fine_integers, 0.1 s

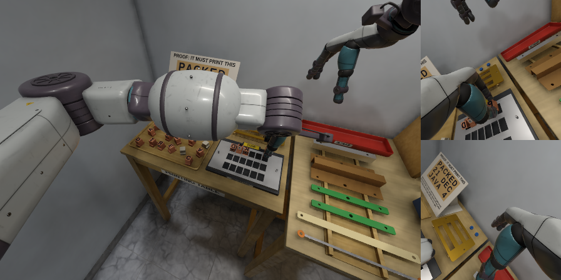R 685 -369 257, 0 0 -100, 100 0 0, 119, tips 21 -14 152, 30 130 154, 6 130 155. L 595 -218 75, -1 0 -100, -92 38 1, 5, tips 21 -39 153, 24 -74 155, 9 -55 79. Base. Head -3 46. Camera 243 -4 491, 70 -3 -72, -5 -100 0
68453,-36902,25727,22213,22209,7,11900,2126,-1353,15192,2995,12959,15360,573,13020,15451,59471,-21800,7505,17395,-26041,-13,496,2107,-3906,15327,2383,-7367,15518,883,-5516,7876,0,0,0,-496,7999

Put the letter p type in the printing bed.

68458,-36894,25726,22211,22210,6,11900,2126,-1344,15195,2996,12954,15362,572,13017,15452,59514,-21903,7086,17564,-25927,-13,0,2276,-5378,14924,2583,-5873,15019,882,-5516,7863,-4,8,2,-498,7999
